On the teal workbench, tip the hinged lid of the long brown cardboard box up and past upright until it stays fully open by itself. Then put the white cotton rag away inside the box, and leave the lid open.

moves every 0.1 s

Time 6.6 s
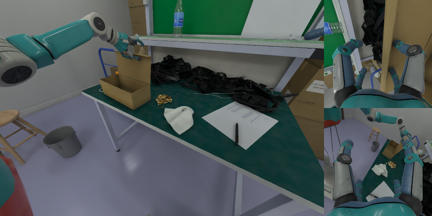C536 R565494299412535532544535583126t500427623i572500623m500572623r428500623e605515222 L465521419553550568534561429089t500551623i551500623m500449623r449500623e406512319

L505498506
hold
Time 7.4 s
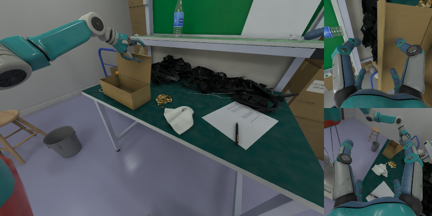C536 R565494299412535532544535583126t500427623i572500623m500572623r428500623e604515222 L466522412555551567531561427104t500559624i558500624m500442624r442500624e403514316

L499502452499505501500t500516500
L506505450499506501500
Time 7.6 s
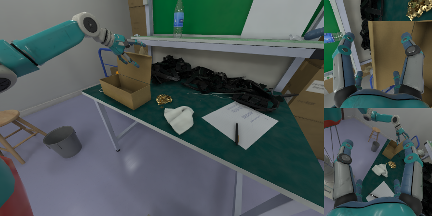C536 R565494299412535532544535583126t500427623i572500623m500572623r428500623e605515222 L466523401557552564528561426126t500571624i572500623m500429623r428500623e398516311

L515508451499508501500
L526511457498510501500t500501500
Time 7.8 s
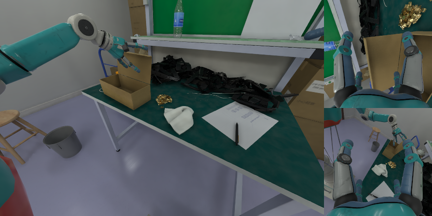C536 R565494299412535532544535583126t500427623i572500623m500572623r428500623e605515222 L470526390560553560522561424126t500572624i573500623m500427623r427500623e394519306

L533513463498510502500
L537515466499510502500
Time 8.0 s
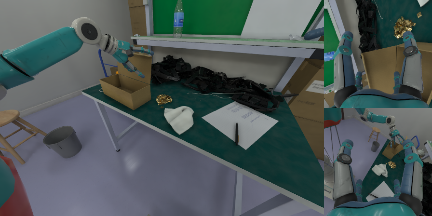C536 R565494299412535532544535583126t500427623i572500623m500572623r428500623e605515222 L478529383563555555516560422126t500573623i573500623m500427623r427500623e395521304

L538515468499511502500
L538516468498511502500
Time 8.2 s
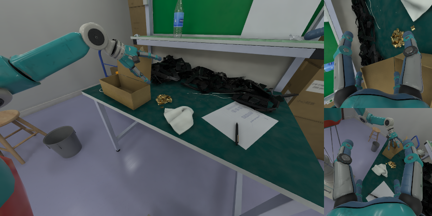C536 R565494299412535532544535583126t500427623i572500623m500572623r428500623e605515222 L486533376567556549508560420126t500573623i573500623m500427623r427500623e398523304

L538518469498510502500
L538520469499510502500
